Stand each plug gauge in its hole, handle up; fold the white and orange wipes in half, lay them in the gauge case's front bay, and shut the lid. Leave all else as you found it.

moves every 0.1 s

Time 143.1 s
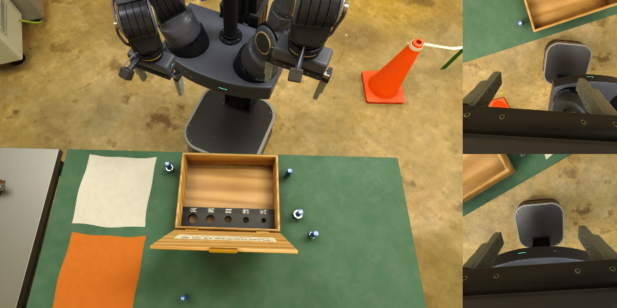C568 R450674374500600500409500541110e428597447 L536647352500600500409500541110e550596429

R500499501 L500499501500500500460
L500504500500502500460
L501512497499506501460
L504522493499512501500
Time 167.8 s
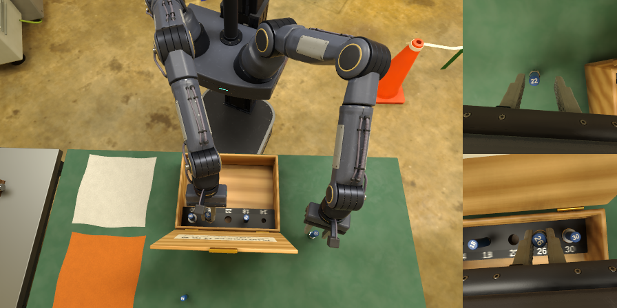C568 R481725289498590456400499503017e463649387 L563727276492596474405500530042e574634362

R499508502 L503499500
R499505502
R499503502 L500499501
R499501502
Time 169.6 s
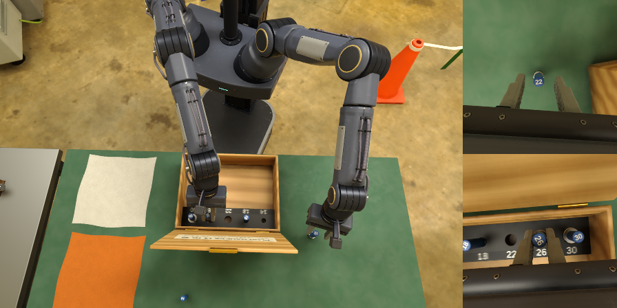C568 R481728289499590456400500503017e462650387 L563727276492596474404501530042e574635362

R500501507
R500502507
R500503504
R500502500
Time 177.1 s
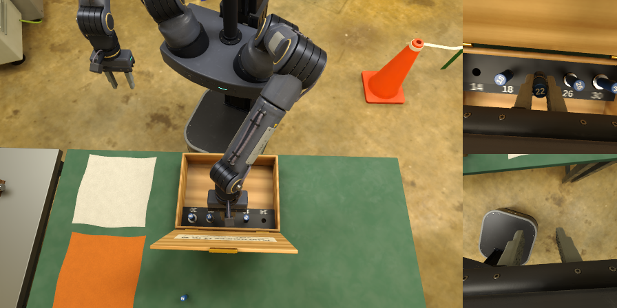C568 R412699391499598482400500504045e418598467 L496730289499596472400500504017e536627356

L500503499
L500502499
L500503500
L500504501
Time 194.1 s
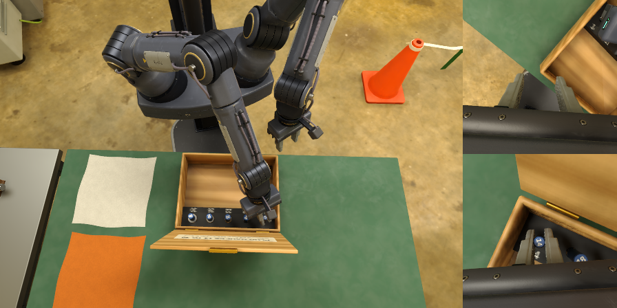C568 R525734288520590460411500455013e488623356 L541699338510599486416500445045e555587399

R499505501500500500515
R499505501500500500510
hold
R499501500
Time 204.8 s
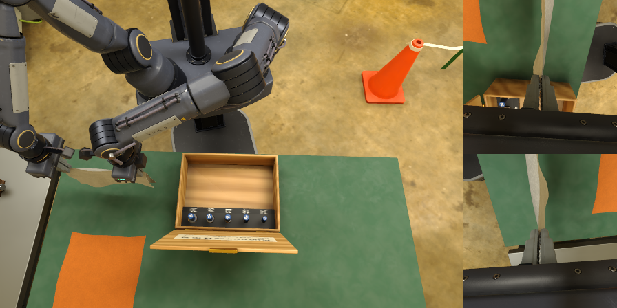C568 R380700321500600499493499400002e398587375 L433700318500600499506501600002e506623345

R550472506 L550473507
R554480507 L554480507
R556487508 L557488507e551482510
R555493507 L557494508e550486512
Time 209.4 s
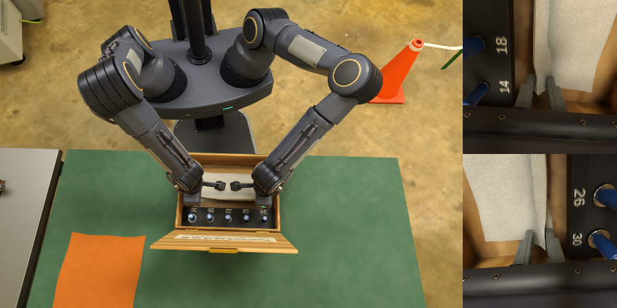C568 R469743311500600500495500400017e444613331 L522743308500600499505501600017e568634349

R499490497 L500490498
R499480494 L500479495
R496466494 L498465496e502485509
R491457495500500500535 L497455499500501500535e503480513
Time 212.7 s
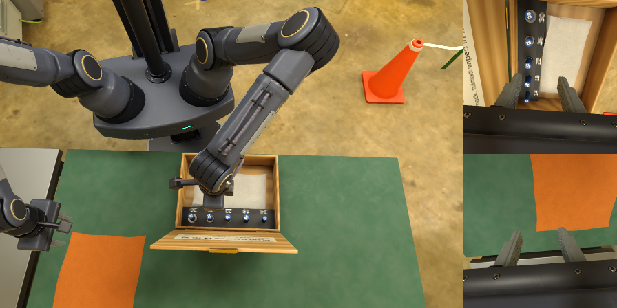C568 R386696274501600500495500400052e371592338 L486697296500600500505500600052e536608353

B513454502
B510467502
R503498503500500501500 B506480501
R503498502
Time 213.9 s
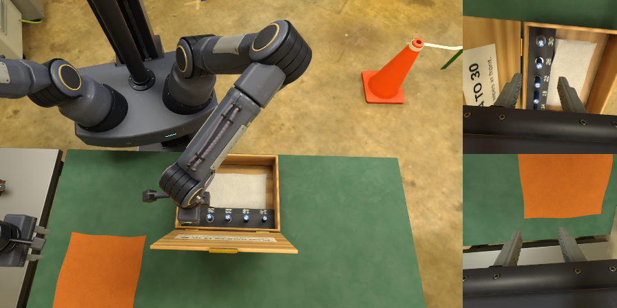C568 R375698267500600500496500400052e357593328 L473697290500600500504500600052e522608346

R489530482500501500500 L460507500499500498500
R487537477 L450509499498500497500
R486542474 L446511495498500497500
R486545474 L445512490498500497500e460514464
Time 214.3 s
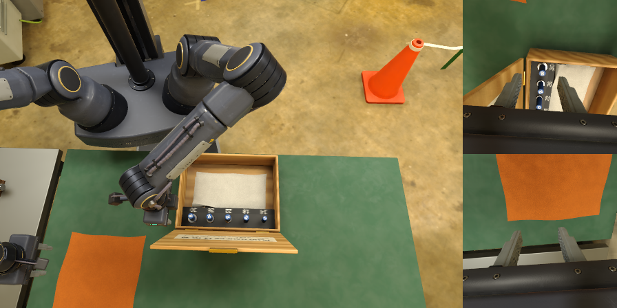C568 R370714257500600500495500400052e358602316 L453702288504600497504502600052e510610335

R488544478499501500500 L449514483499500497500e459520465
R490542482 L450516478499500498500e456523466
R494534489 L454517473499500498500e455526470
R498524495 L459517468
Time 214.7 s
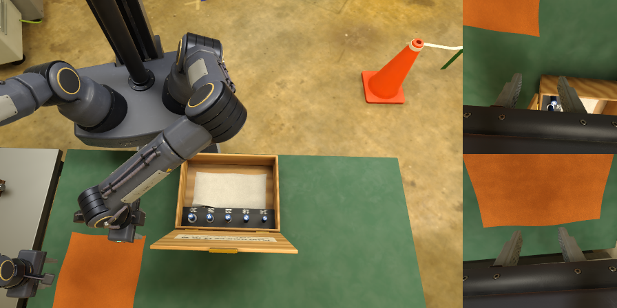C568 R367730250500600500494500400052e357614304 L433708278508600497504503600052e493619321

R500513499 L464520462
L471520457500500501500
L480523454501501503500
L487527453501501504500
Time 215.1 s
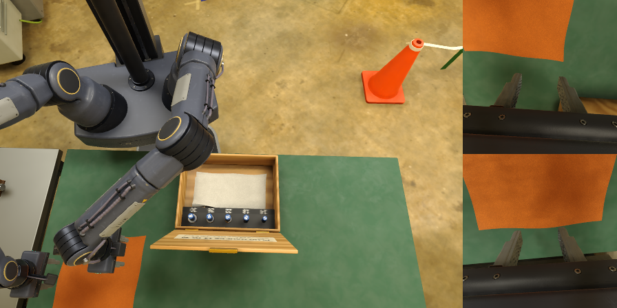C568 R366732250500600500494500400052e357616303 L421718261506600499505501600052e476633312

L495532455501501505500
L499534461501501505500
L502531475500501504500
L502525488
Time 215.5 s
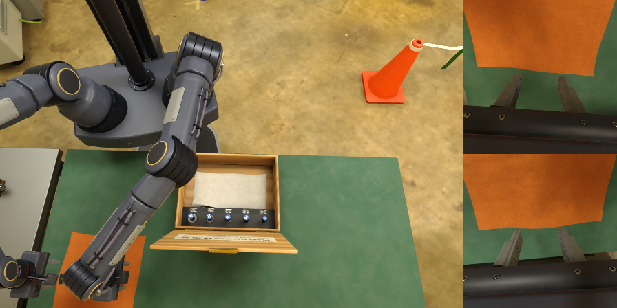C568 R366733250500600500494500400052e357616303 L420731247501600501506499600052e466652308

L502514496
hold
hold
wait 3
L502499501
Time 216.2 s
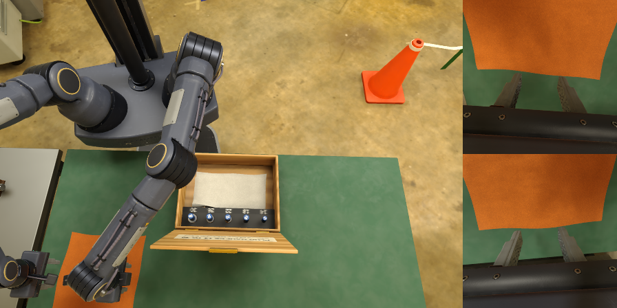C568 R367732250500600500494500400052e357616303 L420734246500600500506500600052e466654308

hold
hold
hold
R501509502 L501508501
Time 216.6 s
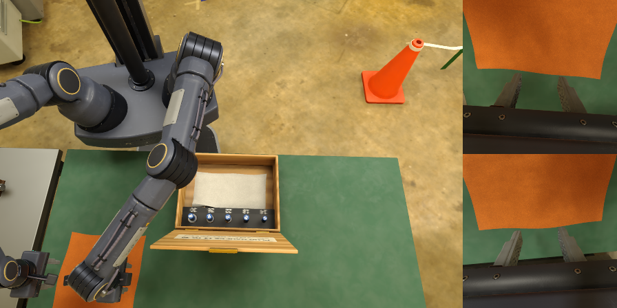C568 R367732250500600500494500400052e357616303 L420734246500600500506500600052e466654308

R501518502 L501518501
R501527502500501500500 L500527500500501500500
R501529502 L500529500
R501524502 L500525501
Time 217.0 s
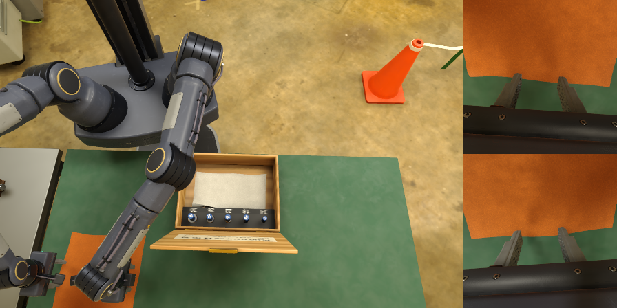C568 R367742250500600500493500400052e358623299 L420743246500600500507500600052e464661308

R501516501 L501517501
R502511501 L501511501
R501509501 L501509501
R501505501
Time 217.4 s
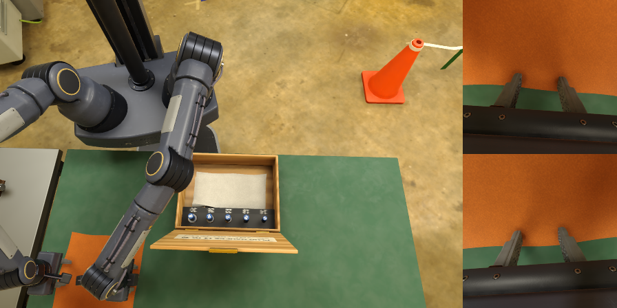C568 R367748250500600500493500400052e358627296 L420749246500600500507500600052e462665308

hold
hold
R501502501
R501502501500500500490 L500503501500500501490
R501502501500500500490 L500503501500500501490
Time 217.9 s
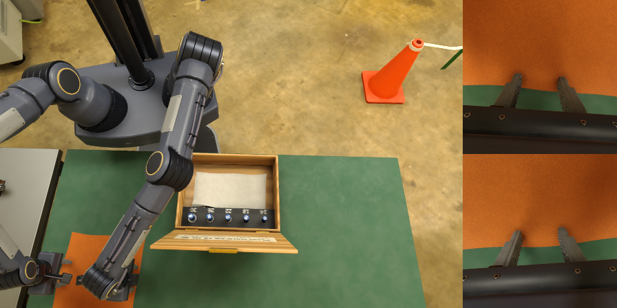C568 R367749250500600500493500400052e358627296 L420749246500600500507500600052e462665308

R501502501500500500490 L500503501500500500490
L501503502500500500490
R501502501500500500490 L501503502500500500490
R501502501500500500490 L501503502500500500490
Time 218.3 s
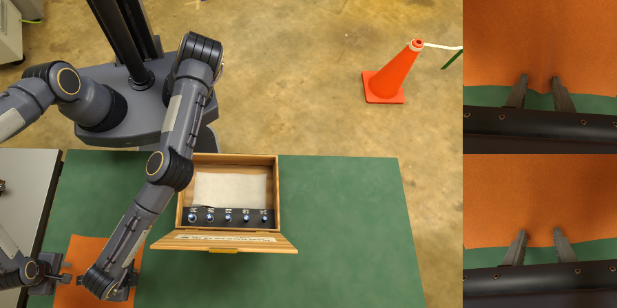C568 R367749250500600500493500400034e358627296 L420749246500600499507501600029e462665308

R500502501500500500490 L501503501500500500490
R500502501500500500490 L501503502500500500490
R500502502500500500490 L501503502500500500490
R501502502500500500490 L501503502500500500490
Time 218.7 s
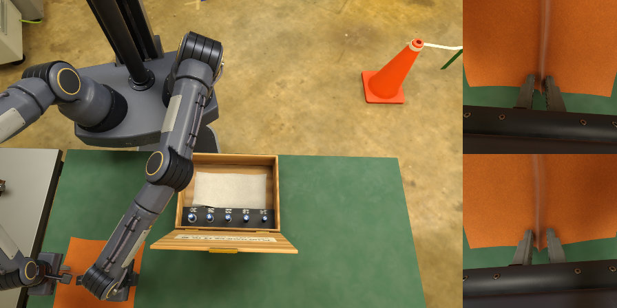C568 R367749250500600500493500400015e358627296 L420749246500600499507501600011e462665308

R501502502500500500490
L501503502500500500497
hold
L501503502500500500503
R501499501 L501499501
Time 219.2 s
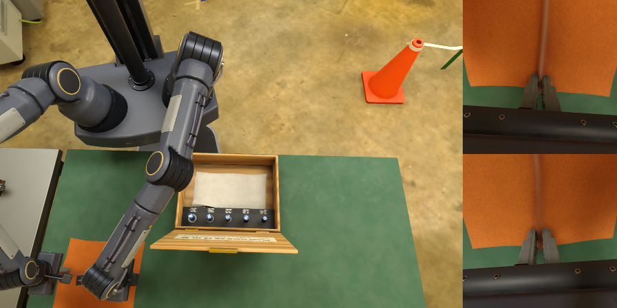C568 R367749250500600500493500400009e358627296 L420749246500600499507501600006e462665308

hold
hold
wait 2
R501499501500500500495 L501499502500500500495
R501498501 L501498501
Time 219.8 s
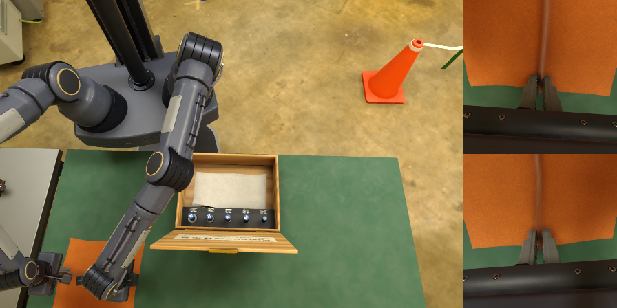C568 R367749250500600500493500400008e358627296 L420749245500600500507500600008e462665308

hold
L500499502500500500490
R500499501499500500490
hold
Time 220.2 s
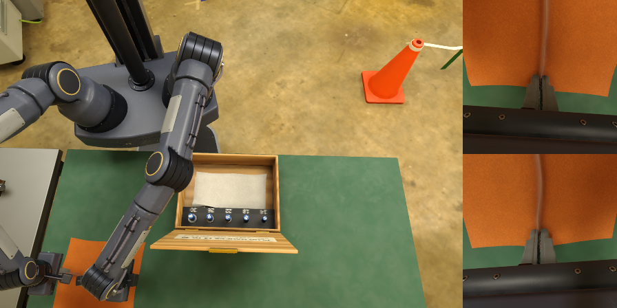C568 R367748250500600499493499400002e358627296 L420749245500600500507500600002e462665308

hold
hold
R501489501 L501489501
R501477501 L501477502
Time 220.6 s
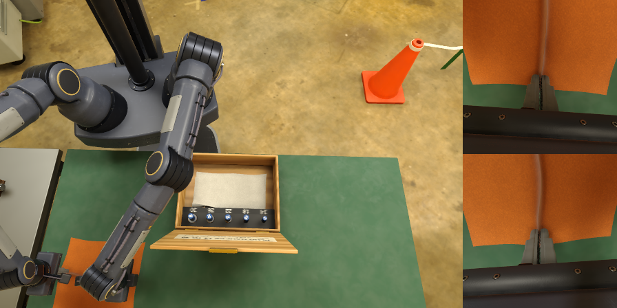C568 R367746250500600499493499400002e358626297 L420746245500600500507500600002e462664308

R501464501 L501464502
R500457501 L501457501
R500450501 L500450501
R500446502 L500448503
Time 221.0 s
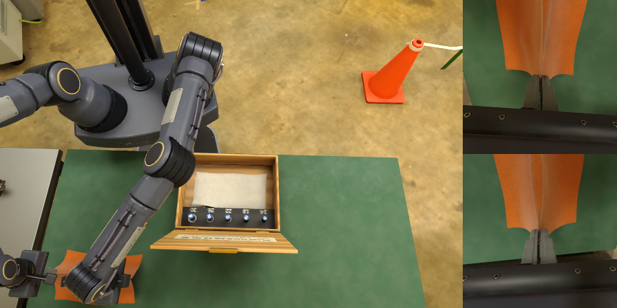C568 R367728250500600499493499400002e357615304 L420728245500600499507501600002e465653308

R501443505 L500444506
R502443510 L501444510
R504445517501499500500 L502444517e515465509
R504448524 L503447525500499500500e520464510
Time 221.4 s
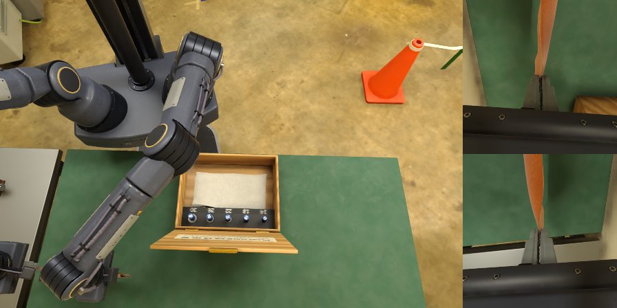C568 R368705255500600499494499400002e356602316 L420706250500600499507501600002e469638311

R506454534 L505453535
R507461543 L506461545
R507473551 L507473553
R506483555 L508483557
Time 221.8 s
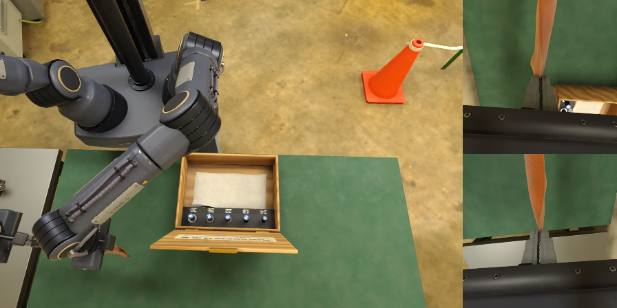C568 R370691273500600499494499400002e355591334 L422692269500600499506501600002e480621318

R507493557 L510492559
R509499556 L512497558e528475522
R514502555 L517500556e529479523
R520501552500499500500 L523501553501499501500e529479525
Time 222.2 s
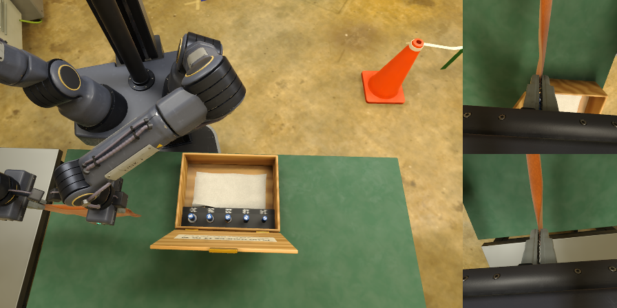C568 R374691295500600500494500400002e352585352 L428691291500600499506501600002e492610328

R530500549 L532501549e532479530
R537499543 L539499543e534481533
R545500537 L547500537
R551500531 L551500531
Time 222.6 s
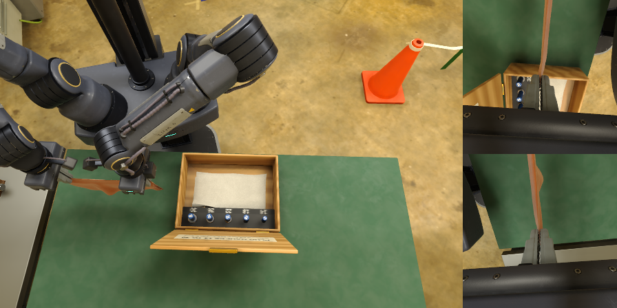C568 R390691311500600499495499400002e352584361 L444690308499600499505501600002e506601342

R556500525 L554501524
R557500520501499500500 L555501518
R558499516 L556500515500499499500
R560499514 L556500515
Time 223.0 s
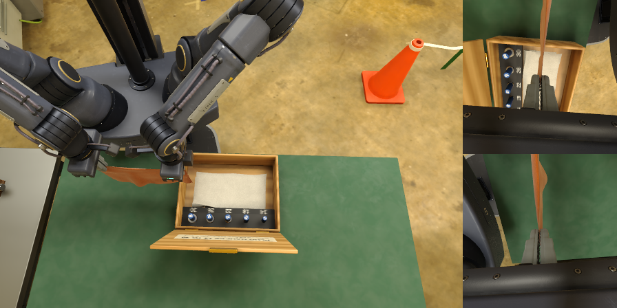C568 R413691319499600500496500400002e358584350 L467691315500600499504501600002e517596360

R559498514 L555499515
R558499513 L555499515
R558499513 L556498515
R557500513 L556499515
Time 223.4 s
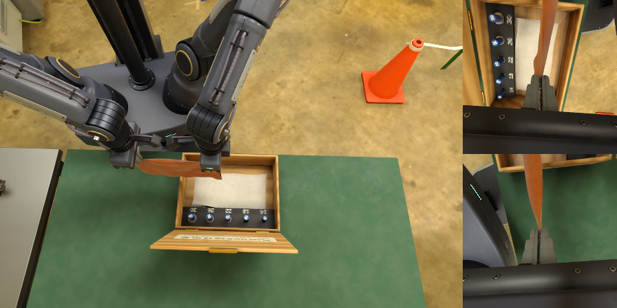C568 R436690324499600500496500400002e373585338 L489691321500600499504501600002e519591380

R556500514 L555500515
R557501514 L556501515
R556503515500499499500 L555503515
R555507515 L555507516
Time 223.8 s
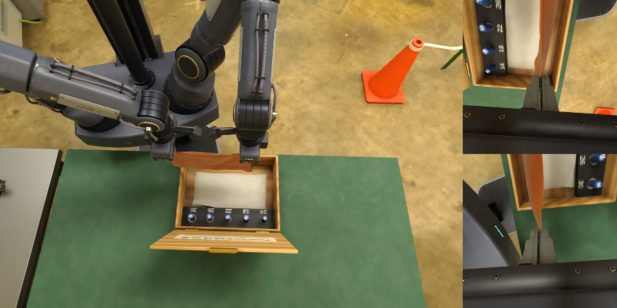C568 R460691330499600500496500400002e393589332 L513692327500600499504501600002e515588391

R543518515 L544518516
R530530514 L532529515e518509497
R517540513 L518538514
R507542511 L508541511500499500500
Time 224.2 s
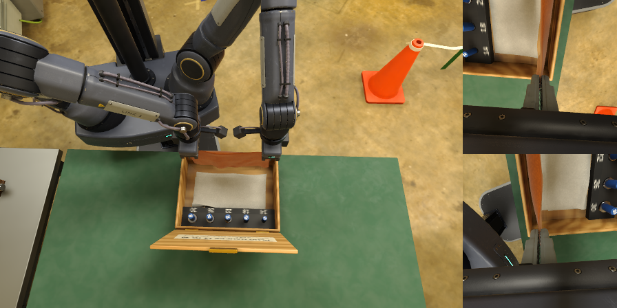C568 R472704335500600500496500400002e410596330 L525705333499600499504501600002e521591390

R500540507 L500540506
R497535500 L497536500500500499500
R497528489 L497529490
R498520480 L498521481
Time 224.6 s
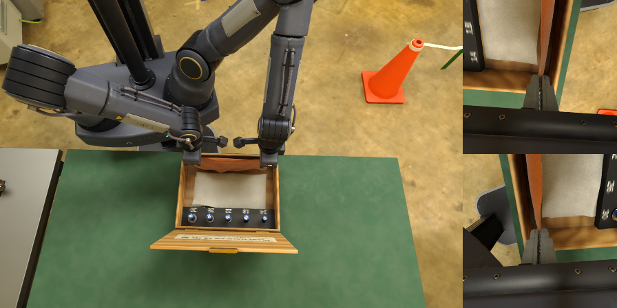C568 R471718333500600500496500400002e418601328 L525719331500600499504501600002e531599382

R499518477 L498518477
R498518477 L498519477
R498520479 L498521479
R497522480 L498522480
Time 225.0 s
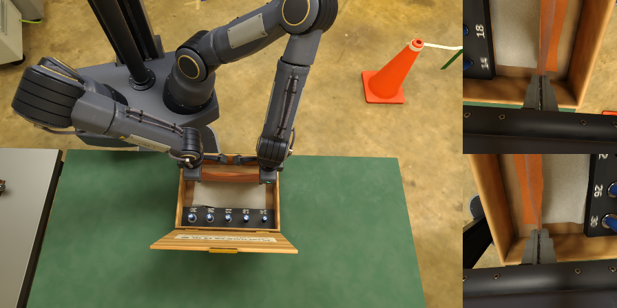C568 R471726324500600500496500400002e420607322 L524728321500600500504500600002e537607371

R497524481 L498523480
R498523482 L498522480
R498523481 L498522480
R499521481499500500515 L498521481499500500515e508524480
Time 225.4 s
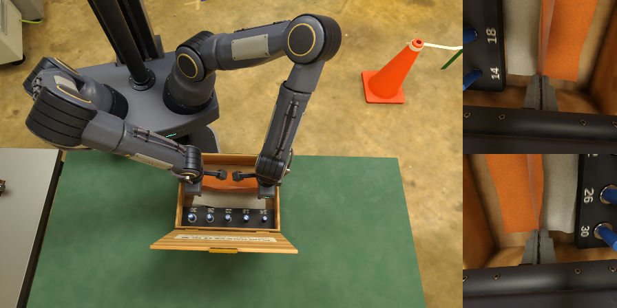C568 R471736316500600500496500400002e423614316 L524737313500600500504500600002e540616361

R498519484 L498519484
R497515488 L499514489
R498509494 L499507494
R499502498
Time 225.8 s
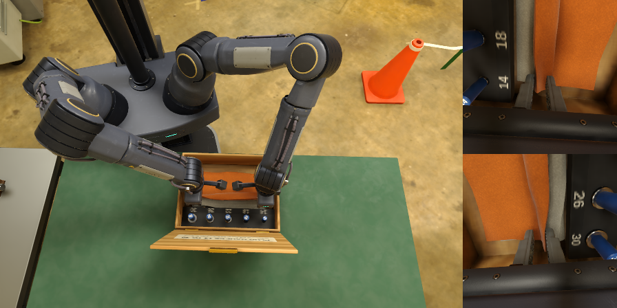C568 R470742311500600500496500400017e425620313 L524743308500600499504501600017e542623356

hold
hold
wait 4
R498499501 L497499500
hold
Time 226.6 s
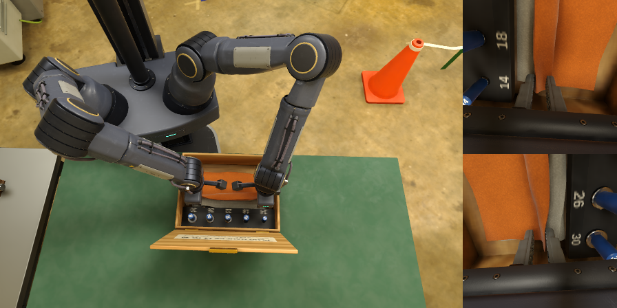C568 R470741312500600499496499400017e425619313 L523742308500600499504501600017e542623355

hold
hold
hold
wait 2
R499498500 L499497500
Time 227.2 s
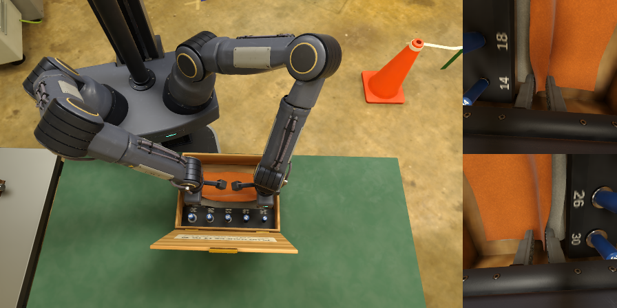C568 R470741311500600499496499400017e425619313 L523742308500600499504501600017e542623355

R499490497 L499488497
R498478494 L499478494500499500500
R494464491498502500500 L498472495500493500500
R489455490495504500535 L496471498499487501500
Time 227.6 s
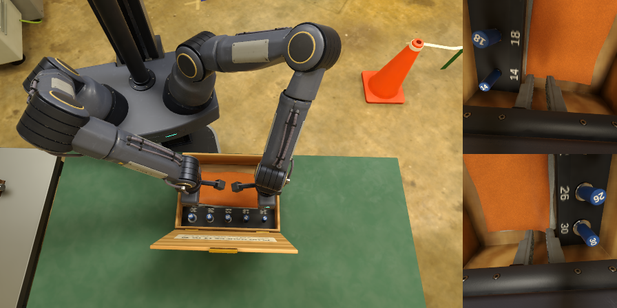C568 R469731308500600498495498400017e420614314 L523734306500600499497501600017e541618358

R482456486493505501500 L494473501499483502500
R474462482493505501500 L491474502498481502528
R468469478493505501500 L488476502498480502500
R464474476493505501500 L486478503498480502500
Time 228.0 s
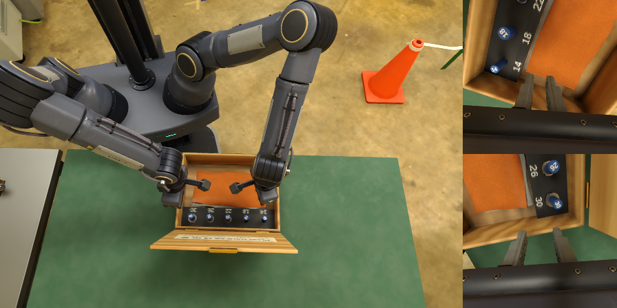C568 R458716301498599488488488402044e409602320 L520724307497600496471503596017e537610363

R462477476493505502500 L486480504499480503500
R463479476493505502500 L486482504499480503500
R463480477493505501500 L485484504498480502500
R462480476494505501500 L483484505498480502500
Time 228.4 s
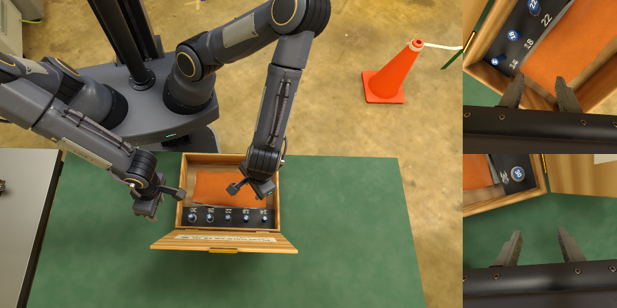C568 R443708291495598479481478404052e398595324 L514717308496600492445504583045e532604367

R463480477494505501500 L482484505498480502500
R463480477493504501500 L482484505499480503500
R464480478494504501500 L481484506499481503500
R466481478494504501500 L480484506498481502500
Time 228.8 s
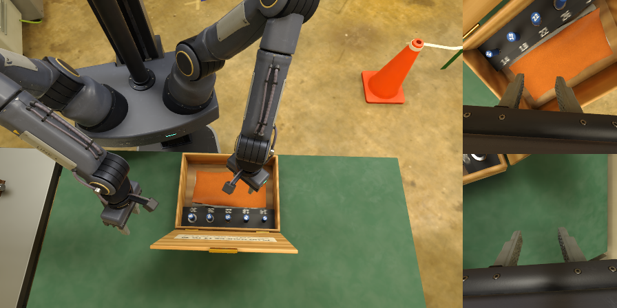C568 R429700281493595471476470408052e387590329 L507710310495599489424503565045e526598370

R474484482495504501500 L480484506498480502500
R482488488496503501500 L480483506498480502500
R491493494 L481483506498480503500
L480484506499480503500
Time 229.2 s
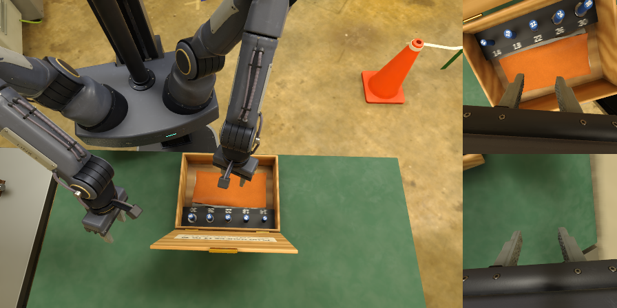C568 R422696276491594467473466410052e382588331 L500704312496599485408502540045e519592375

L483487505499483502500
L486489504499486501500
L491492503499490501500
L494495502500495501500
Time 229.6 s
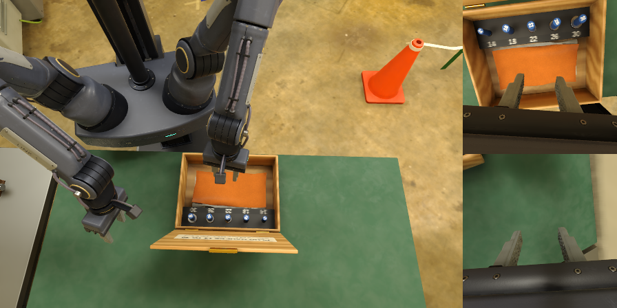C568 R422696276491594467473466410052e382588331 L495700314497598483403501523045e515589379

L497497501500498501500
hold
hold
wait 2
B500500501
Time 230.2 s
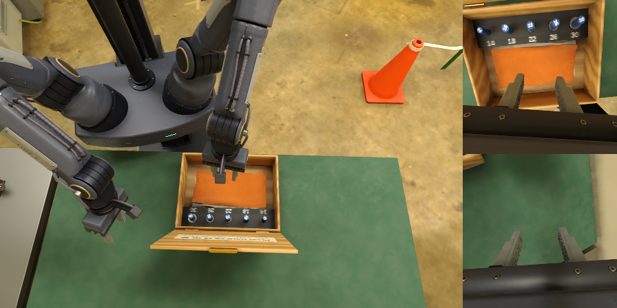C568 R422696276491594467473466410052e382588331 L495700314496598483402500522045e515589379

B496500511
B490501528
B483502546
B478502558
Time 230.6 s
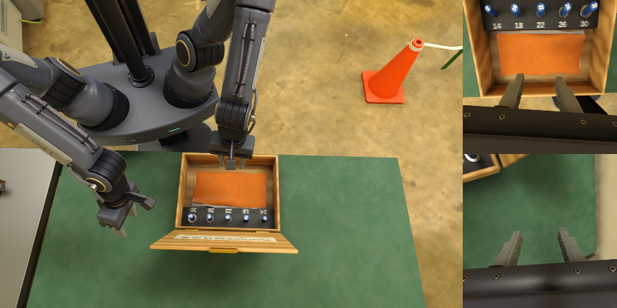C568 R433696281494594466481466408052e386588332 L501700325498598483401500513045e515589389

B476502562
B478502558
B483502547
B490501530
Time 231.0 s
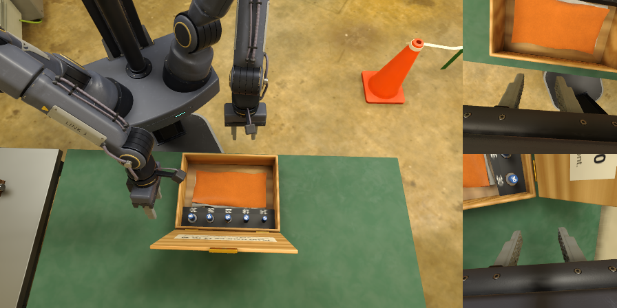C568 R448696292499594466495466406052e396588335 L510700345500598482400500498045e514589412

hold
hold
hold
hold
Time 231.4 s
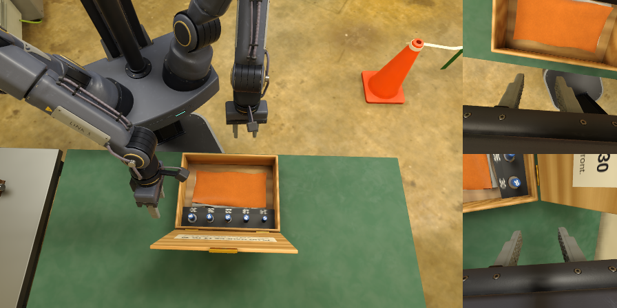C568 R449696292499594466496466406052e397588335 L510700346501598483400500497045e514589415

hold
R506492499
R515484497
R525474494
